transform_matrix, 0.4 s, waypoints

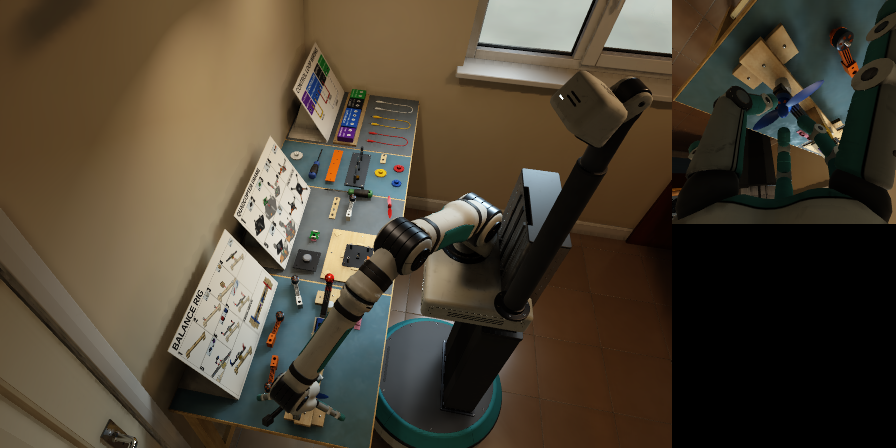R 442 439 132, -1 -35 -94, -4 -94 35, 37, tips 0 -26 146, 113 -37 129, 15 21 147, -16 22 146, -113 -36 130. Base. Camera 279 887 1378, 12 -64 -76, -98 -19 1
matrix: 0.999 -0.036 -0.006 0.442 -0.036 -0.937 -0.348 0.439 0.007 0.348 -0.937 0.132; gripper: 0.037; thumb: 0.000 -0.026 0.146; index: 0.113 -0.037 0.129; middle: 0.015 0.021 0.147; ring: -0.016 0.022 0.146; little: -0.113 -0.036 0.130
base: 0.000 0.000 0.000

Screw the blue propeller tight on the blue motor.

matrix: 0.775 0.632 -0.011 0.442 0.589 -0.729 -0.349 0.440 -0.229 0.264 -0.937 0.131; gripper: 0.026; thumb: 0.000 -0.018 0.143; index: 0.109 -0.035 0.132; middle: 0.011 0.015 0.144; ring: -0.012 0.016 0.144; little: -0.111 -0.036 0.131
